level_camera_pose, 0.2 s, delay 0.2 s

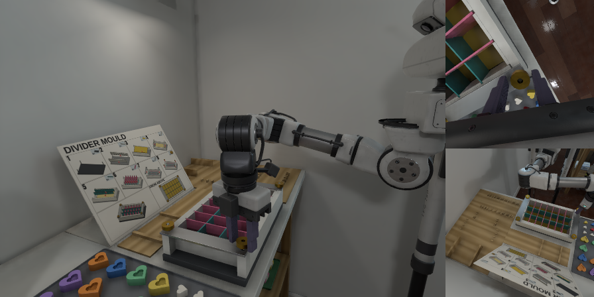R 33 303 439, 4 100 3, 73 -1 -69, 38. Base. Camera 397, -1 24 97, 100 3 0
R508576360504600503573499431038 B500500500

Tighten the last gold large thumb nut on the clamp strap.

R508576360500600500583500444038
